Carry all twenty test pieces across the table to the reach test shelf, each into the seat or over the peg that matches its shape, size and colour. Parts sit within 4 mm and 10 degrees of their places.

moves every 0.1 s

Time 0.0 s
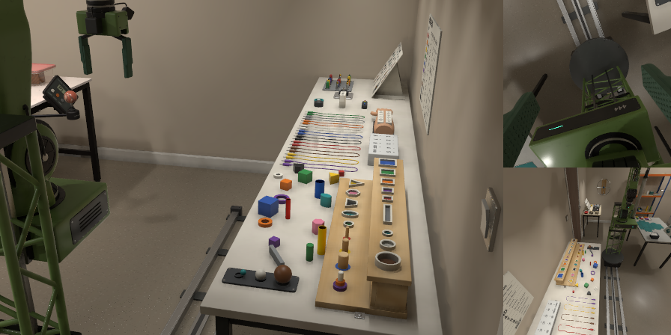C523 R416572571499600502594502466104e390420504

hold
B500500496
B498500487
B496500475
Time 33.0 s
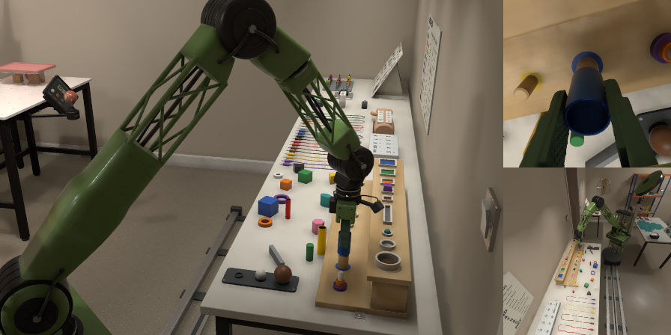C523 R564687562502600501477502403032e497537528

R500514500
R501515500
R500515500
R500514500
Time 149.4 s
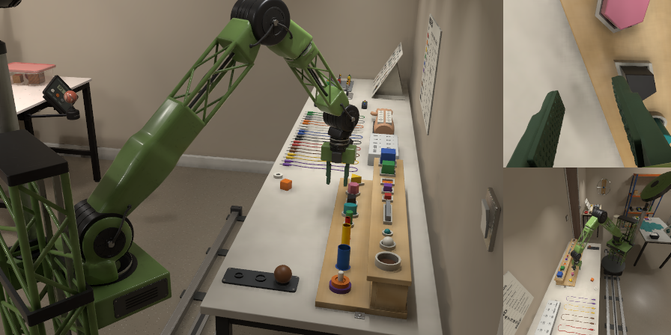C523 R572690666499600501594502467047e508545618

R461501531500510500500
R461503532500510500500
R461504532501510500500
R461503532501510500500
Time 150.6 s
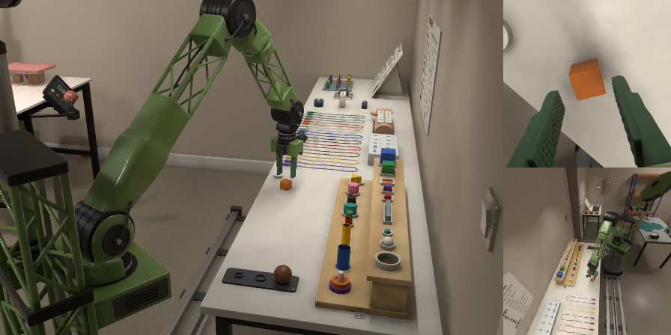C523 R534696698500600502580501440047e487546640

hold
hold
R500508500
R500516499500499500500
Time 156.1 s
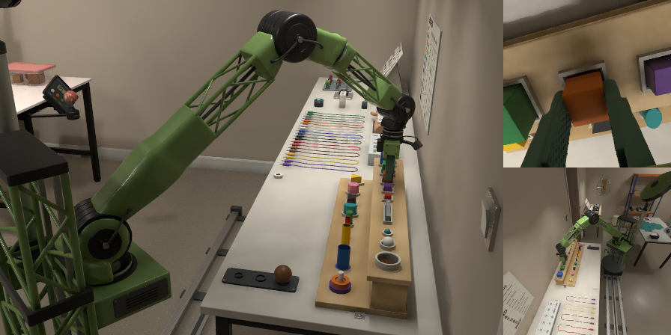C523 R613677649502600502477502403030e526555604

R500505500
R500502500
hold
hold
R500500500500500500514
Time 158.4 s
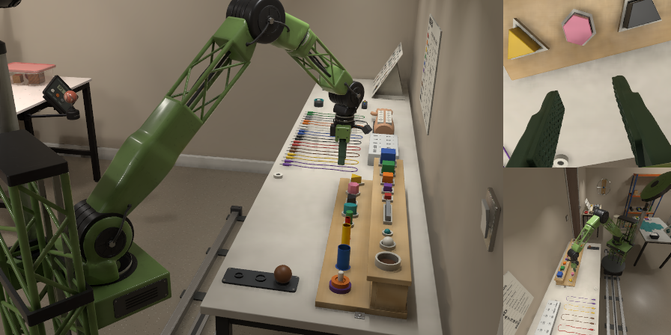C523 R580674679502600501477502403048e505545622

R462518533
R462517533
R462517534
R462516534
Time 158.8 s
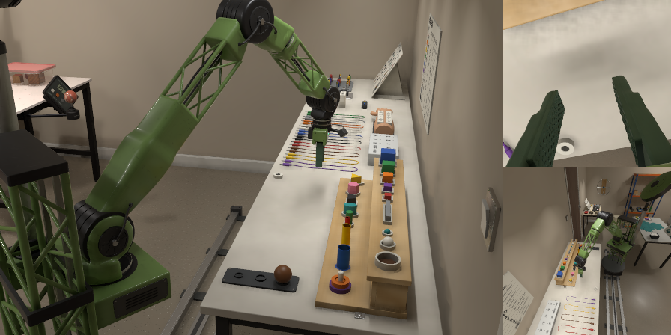C523 R561683696502600501477502403048e498547633

R462517533
R462517533
R463518533
R463518533
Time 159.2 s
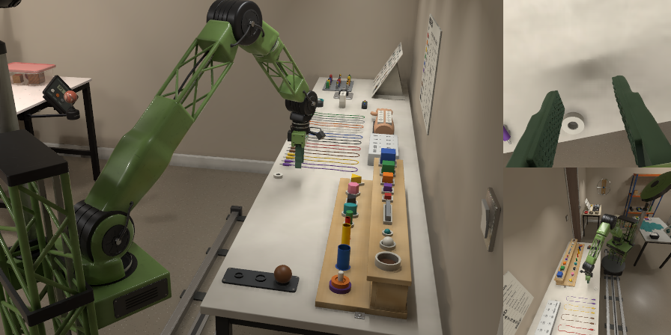C523 R544691711502600501477502403048e490551644

R464517532
R467516528
R472516523
R482514515
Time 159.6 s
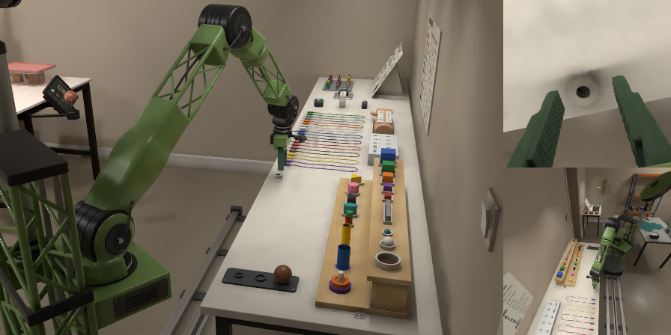C523 R530698723502600501477502403048e483555654

R492511508
R498506503
R499502501
hold
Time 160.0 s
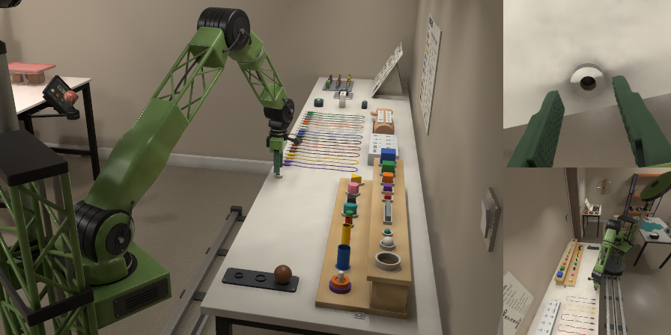C523 R527701725502600502477502403048e483557656

hold
R501507499
R501514499
R501516500
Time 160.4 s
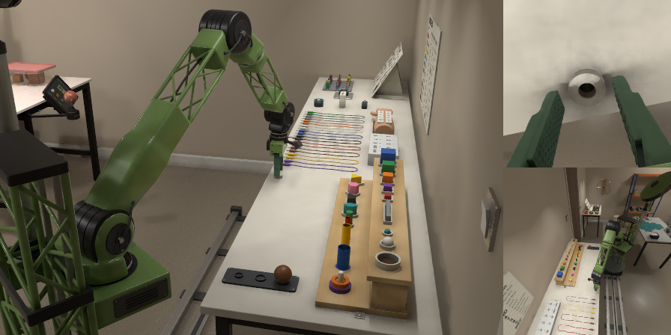C523 R528705725502600501477502403048e484559657

R500511500
R500507500
R500505500
R500503500
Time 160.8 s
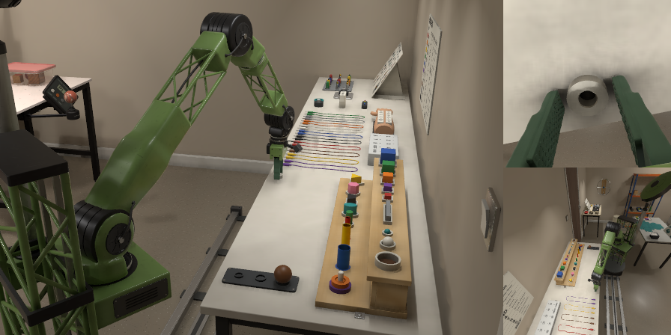C523 R528708725502600502477502403048e484561659

hold
R500500500500500500479
hold
hold
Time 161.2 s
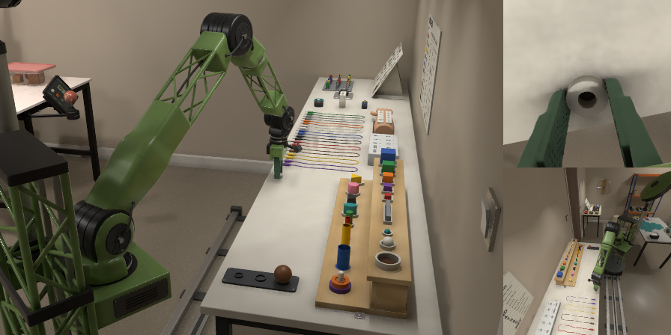C523 R528708725502600502477502403035e484561659

hold
hold
hold
R500501500500500500490
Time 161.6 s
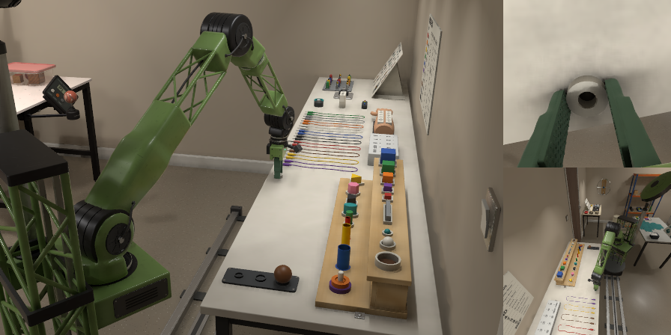C523 R528708725502600502477502403034e484561659

hold
hold
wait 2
R501493499
R502486496
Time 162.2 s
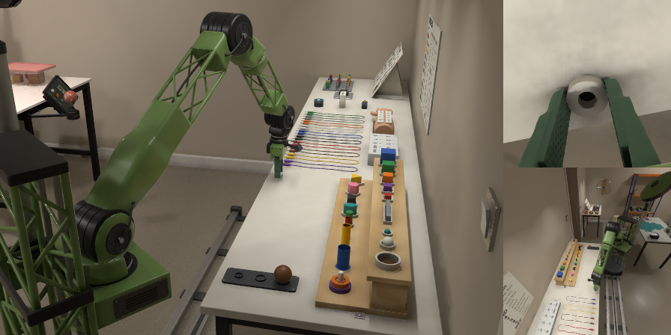C523 R528706725502600502477502403034e484561658

R508483484
R516485471
R522487459
R524490454
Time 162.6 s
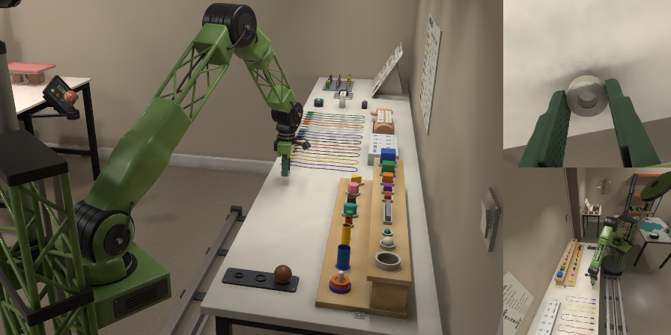C523 R535700710502600502477502403034e487554649

R526490452
R526490453
R526490452
R527491452
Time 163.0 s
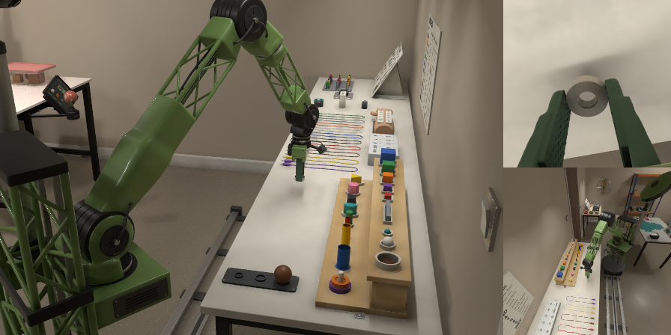C523 R547696689502600502477502403034e494547636

R527490452
R527489453
R526490453
R525490454
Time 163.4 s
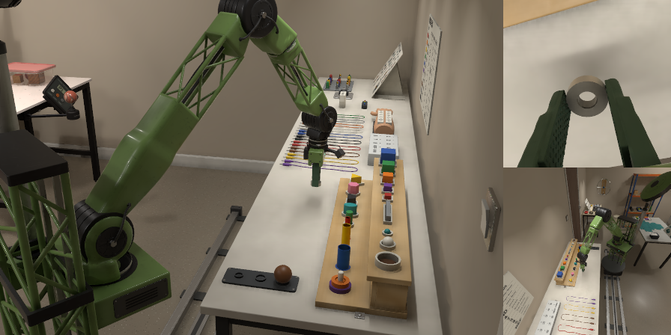C523 R559691668502600502477502403034e501542621

R522491457
R519493463
R514495475
R509497485
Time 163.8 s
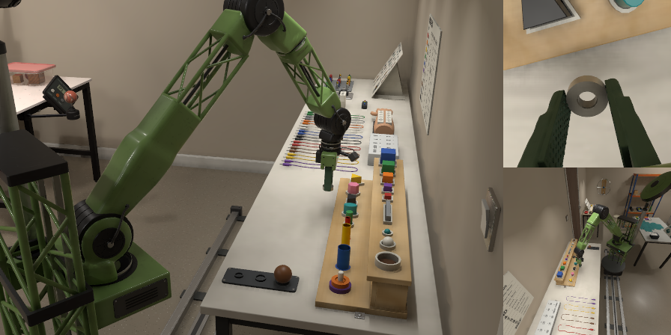C523 R566688654502600502477502403034e505539611

R504499493
hold
hold
hold
B499499500
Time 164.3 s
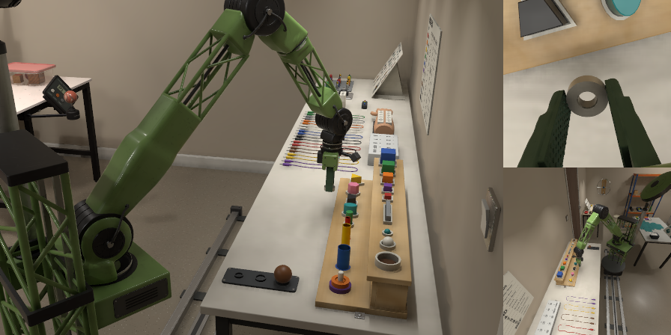C523 R567688653502600502477502403034e505538610

B495497500
B488492500
B481484500
R501500499 B473478500
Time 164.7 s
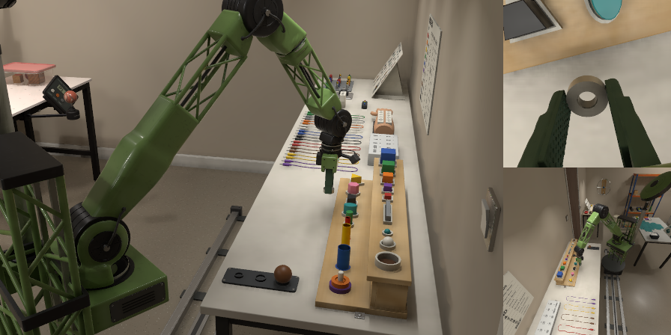C523 R565688647502600501477502403034e504538604

B465474500
B460469500
B456465500
B452463500
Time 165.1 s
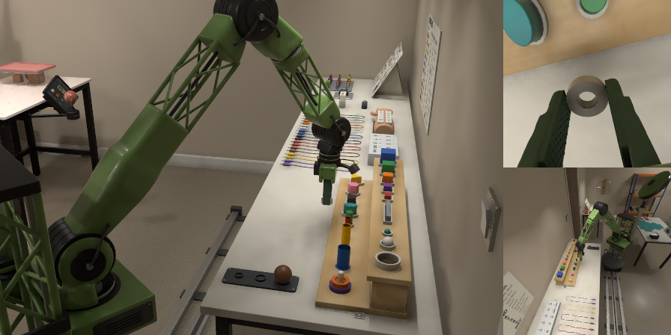C523 R561688626502600502477502403034e499539583

B449461501
B448459501
B448459500
B449461500
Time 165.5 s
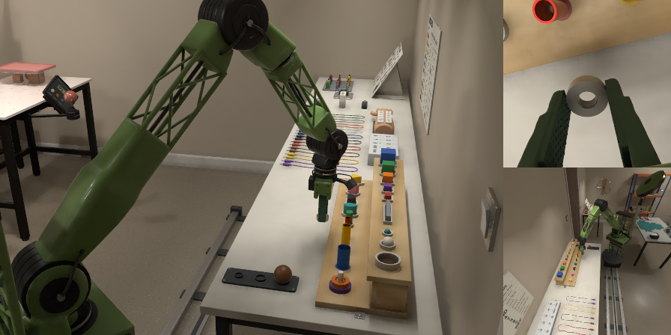C523 R554688598502600502477502403034e492538555

B452463500
B455466500
B460470500
B467473500
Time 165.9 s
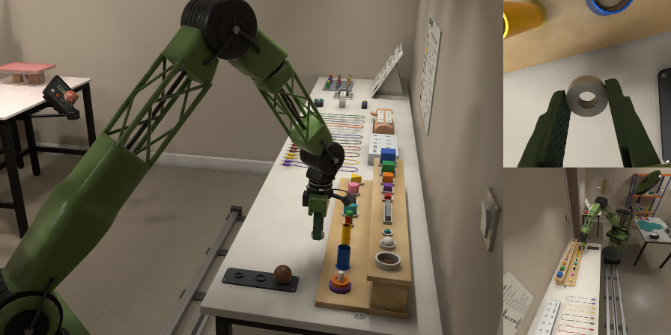C523 R548688573502600502477502403034e486538530

B473479500
B480485500
B488490500
hold
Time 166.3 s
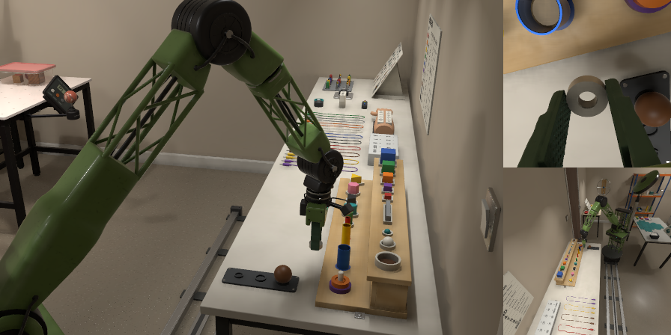C523 R545688562502600502477502403034e484538518

hold
hold
hold
hold
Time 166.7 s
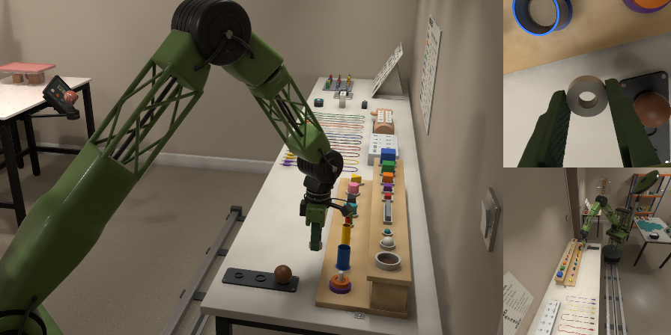C523 R545688562502600502477502403034e484538518

hold
R503499495
R506499488
R512498479
R517496472
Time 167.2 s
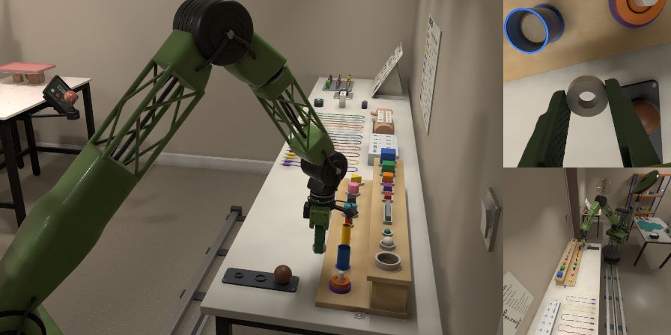C523 R547688558502600502477502403034e485538515

R519495466
R518496465
R516499468
R513502474
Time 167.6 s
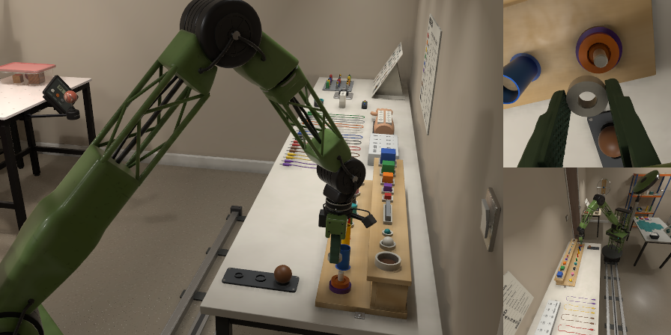C523 R556686541502600502477502403034e489537506

R508504485
R504506493
hold
hold
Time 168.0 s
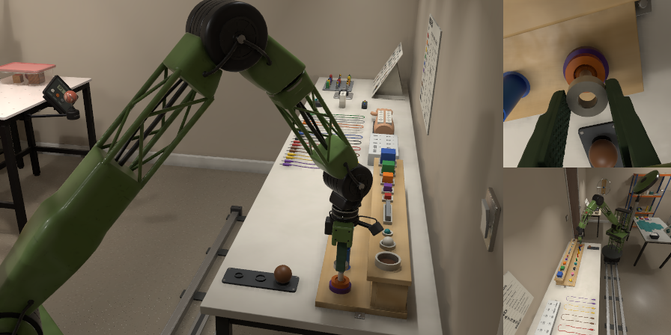C523 R558688537502600502477502403034e492538503

hold
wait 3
R500501501
R500501502
hold
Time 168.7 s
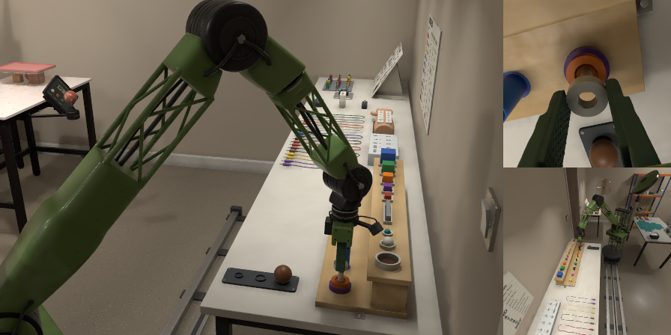C523 R558688538502600502477502403034e492538504

hold
hold
R502505499
R503511499
R502514499
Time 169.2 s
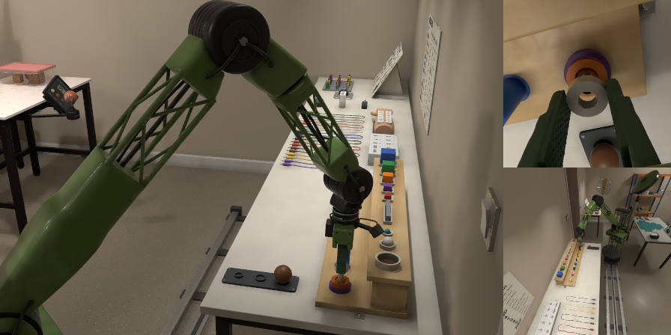C523 R559690537502600502477502403034e493540504

R500513500
R500513500
R500514500
R500509499
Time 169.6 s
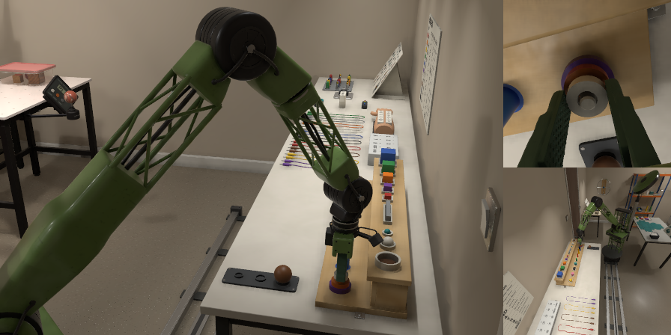C523 R559697537502600502477502403034e496543506

R500505499
R500502500
hold
hold
R500501500500500500514
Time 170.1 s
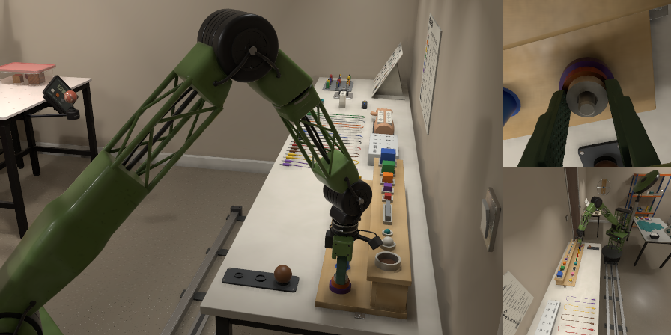C523 R559698537502600502477502403034e497543506

R500501500500500500510
hold
hold
hold
hold
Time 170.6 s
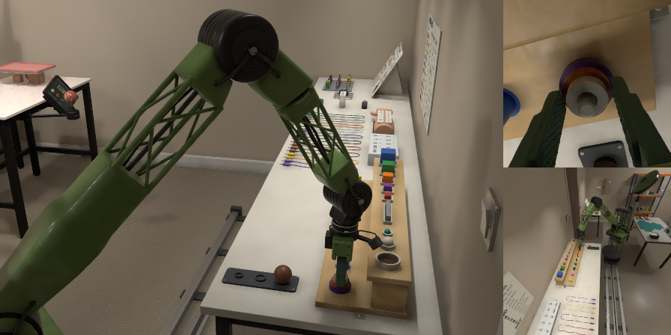C523 R559698537502600502477502403044e497544506

R500492500
R498483500500500500506
R490472503
R481468506500500500516
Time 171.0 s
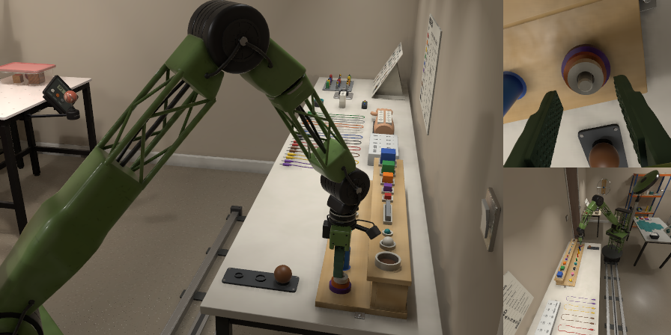C523 R556689538502600502477502403053e492539505

R467474510
R456485512500500500505
R451496515
R451503515
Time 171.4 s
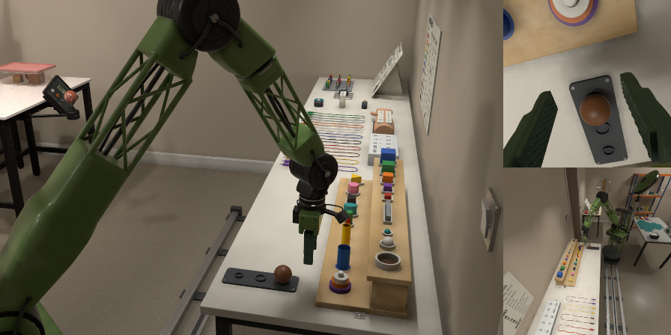C523 R537684544503600502477502403063e479530507

R456510514
R464511511500500501500
R477512506
R489511503
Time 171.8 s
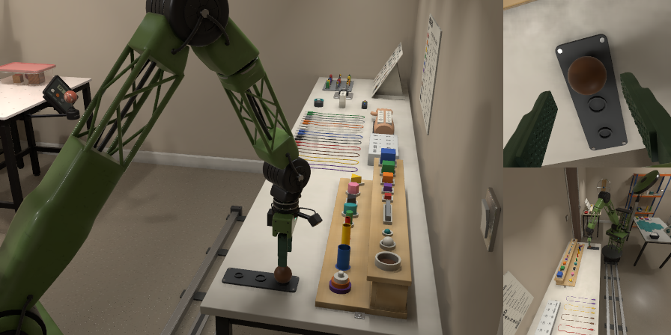C523 R523689548502600502477502403063e473528512

R496507501
hold
hold
hold
R501510501
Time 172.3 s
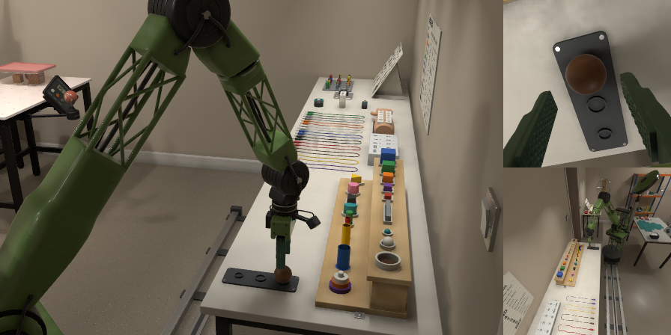C523 R523690548502600502477502403063e474529513

R501520501
R500526501
R499525500
R500518500
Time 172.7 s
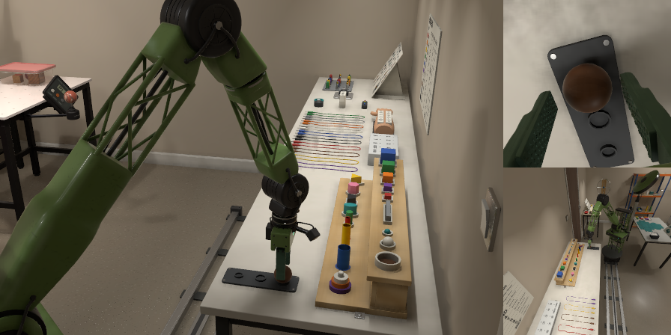C523 R523700548502600502477502403063e480535517

R501510500
R500503500
hold
hold
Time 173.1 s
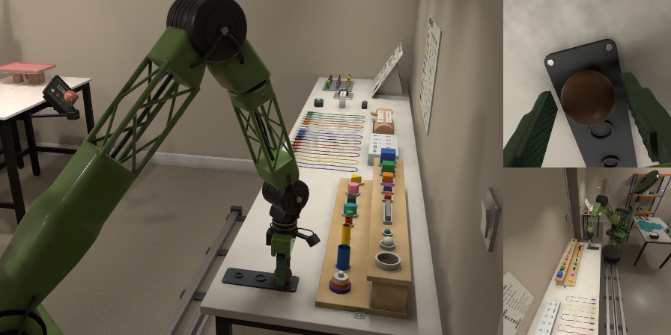C523 R523702549502600502477502403063e481537518

R499500500500500500476
hold
hold
hold
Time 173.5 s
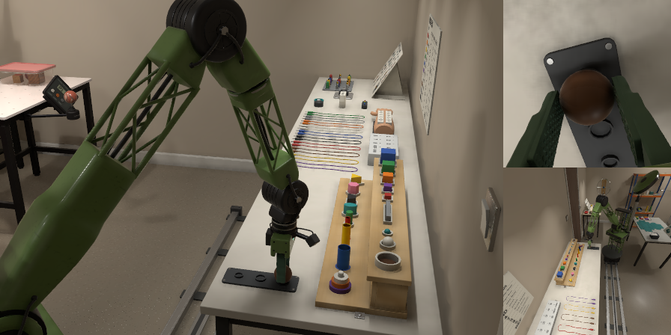C523 R523703549502600502477502403046e481537518

hold
hold
R500500500500500500492
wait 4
R500492500
R502483499
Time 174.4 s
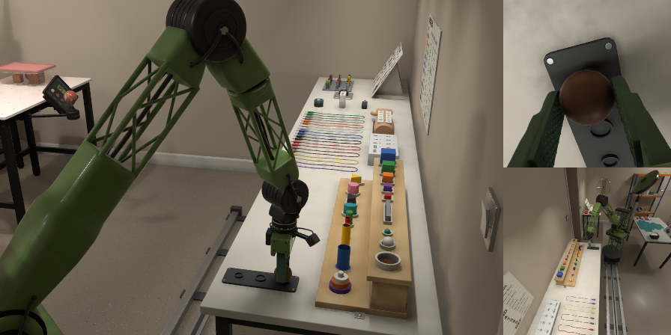C523 R523702549502600502477502403046e481536518

R511474496
R522470494
R532471490
R540473487
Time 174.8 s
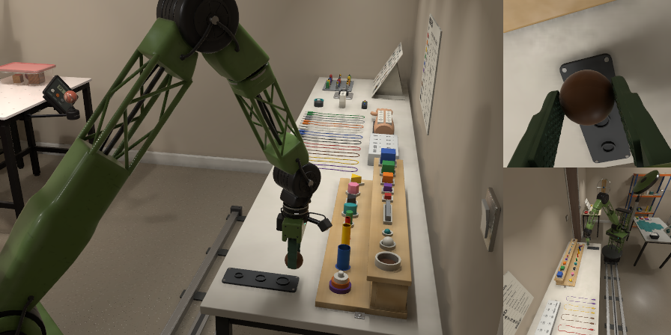C523 R532689546502600502477502403046e478531511

R544476486
R544478487
R545479486
R546479485
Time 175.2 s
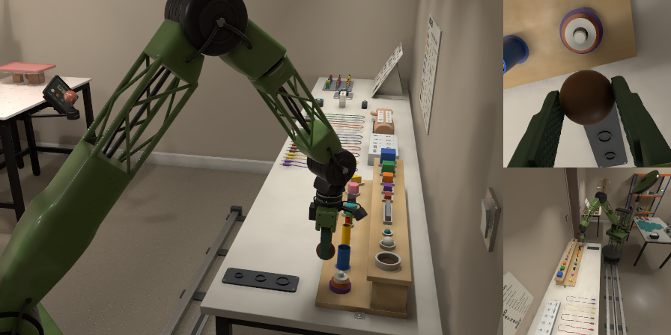C523 R551679540501600502477502403046e483531503

R545478486
R545478486
R544479486
R543482487
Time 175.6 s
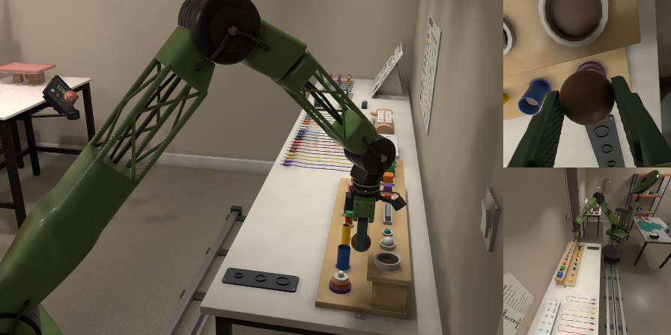C523 R571669533501600502477502403046e490534497

R539489489
R531497490
R519504494
R508508497
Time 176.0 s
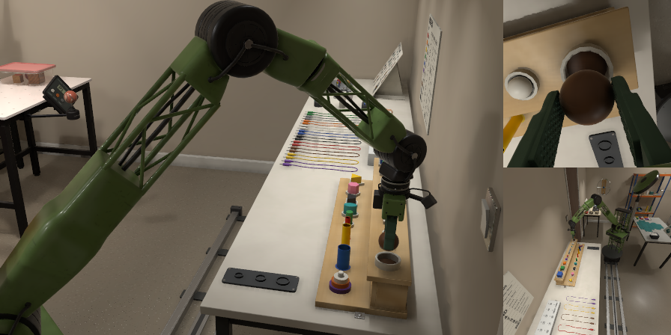C523 R585667529501600502477502403046e497539494

R502506500
hold
hold
hold
R499505500
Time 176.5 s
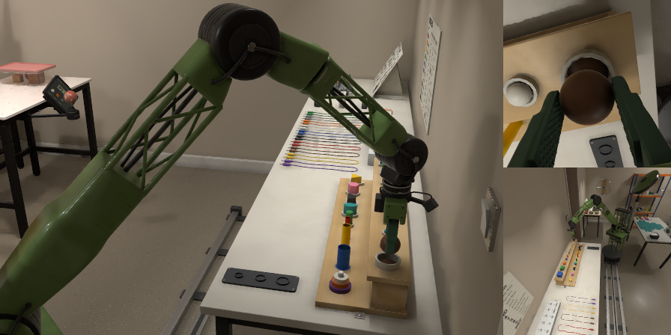C523 R585668529502600502477502403046e498540494

R499511500
R499512500
R499510499
R500509499
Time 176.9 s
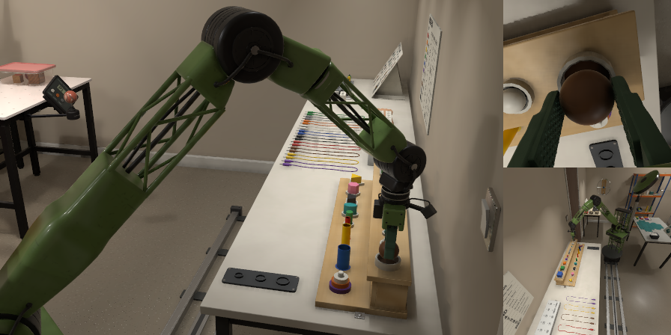C523 R585673529502600502477502403046e499541495

R501509500
R500507500
R499504500
hold
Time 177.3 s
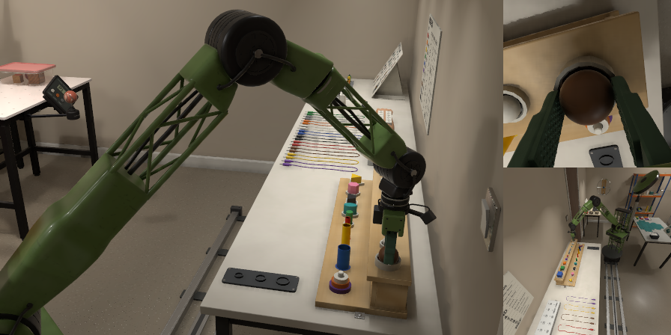C523 R585676529502600502477502403046e501543495

hold
hold
R500500500500500500514
R500500500500500500511
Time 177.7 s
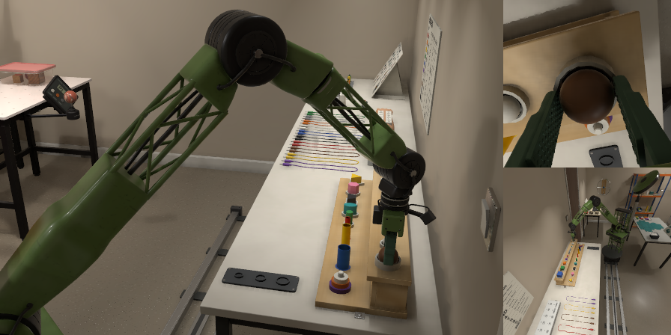C523 R585676529502600502477502403054e501543495

hold
hold
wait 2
R500492500
R499483500500500500503
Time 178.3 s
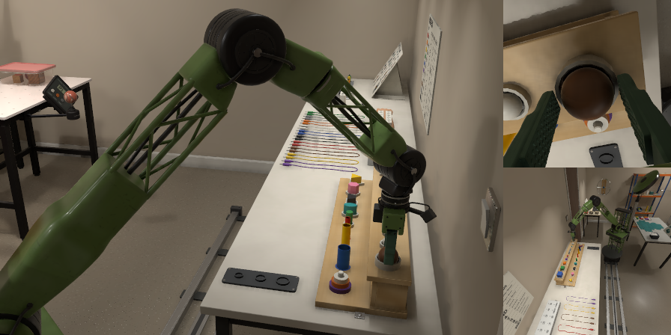C523 R585674529502600502477502403057e500542495

R492474502
R483472505500500500527
R468475508
R457481510500500500537
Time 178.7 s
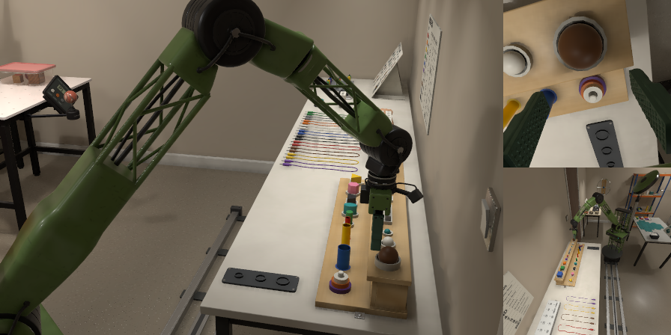C523 R574663531502600502477502403087e491534495

R451487512
R449491513
R449494512
R449495511
